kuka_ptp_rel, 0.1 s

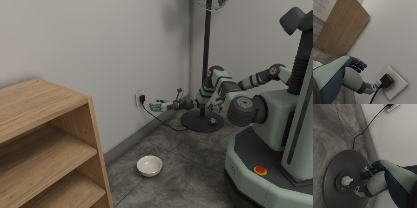R joints 105 -13 23 60 -4 -12 -56, 611 80 132, 20 -7 -98, 40 92 1, 43, tips 13 12 104, 18 67 105, 4 68 105, -10 63 102. L joints 108 -2 -12 93 73 6 163, 510 519 299, 71 70 -4, 70 -72 1, 54, tips 13 -7 105, 18 -73 106, 3 -74 105, -10 -75 102. Torso joints 6. Camera -651 657 878, 89 -11 -45, -15 -99 -4

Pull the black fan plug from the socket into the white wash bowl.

R: PTP_REL {A1 4.58, A2 1.27, A3 0.66, A4 5.80, A5 -0.06, A6 1.21, A7 0.67}
R: GRIP(60.8)
R: SET_thumb({thumb_x 0.0, thumb_y -2.3, thumb_z 0.0})
R: SET_index({index_x 0.0, index_y 1.2, index_z -0.5})
R: SET_middle({middle_x 0.0, middle_y 1.2, middle_z 0.0})
R: SET_ring({ring_x 0.0, ring_y 3.7, ring_z 0.1})
L: PTP_REL {A1 -0.79, A2 0.56, A3 -0.61, A4 -2.34, A5 -0.79, A6 -0.17, A7 -1.48}
L: GRIP(55.9)
